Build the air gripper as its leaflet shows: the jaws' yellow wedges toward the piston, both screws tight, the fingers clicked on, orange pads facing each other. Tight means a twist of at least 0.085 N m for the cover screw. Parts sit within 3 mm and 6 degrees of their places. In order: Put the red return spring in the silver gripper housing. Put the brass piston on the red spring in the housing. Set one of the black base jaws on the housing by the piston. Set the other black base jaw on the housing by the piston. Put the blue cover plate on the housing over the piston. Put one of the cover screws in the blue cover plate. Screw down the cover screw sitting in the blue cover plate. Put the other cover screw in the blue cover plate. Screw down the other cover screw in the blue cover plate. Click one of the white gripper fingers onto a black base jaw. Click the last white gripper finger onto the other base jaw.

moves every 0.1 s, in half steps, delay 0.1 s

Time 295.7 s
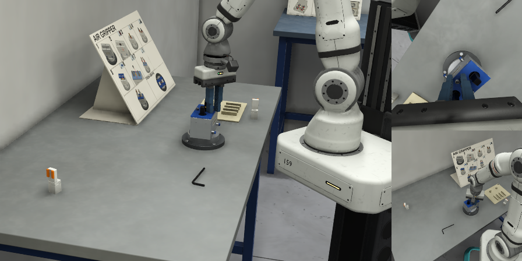C522 R521648651500600500431500428015e576518628

R503500503500386500500
R502498505500384500500
R501500504500384500500
R498500506500386500500
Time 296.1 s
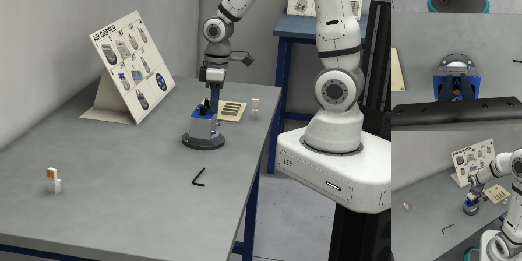C522 R521648652500600500510500400015e576518629

R498500506500386500500
R498500506500392500500
R499500502500432500500
R500500500500476500500
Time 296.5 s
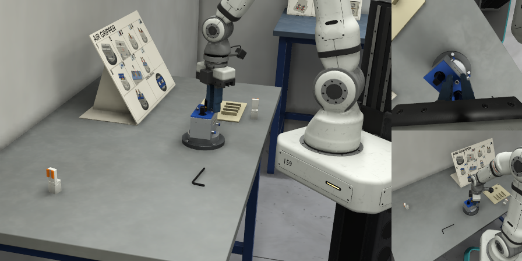C522 R521648653500600500573500431015e575519629

R500500500
hold
R500500500502508501493
R501500498502548501500
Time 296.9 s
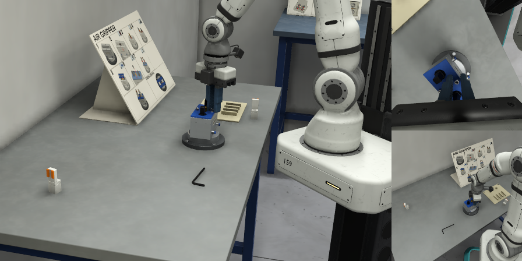C522 R521648653500600500572500431011e575518629

R501500496500592500500
R502500494500612500500
R500500494500614500500
R500500494499614502500
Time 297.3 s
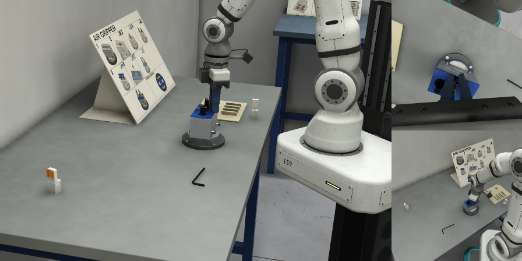C522 R521648652500600501505501400009e576518629

R498500495499616502500
R498500495498616499500
R497500497498614499500
R497500497500614500500
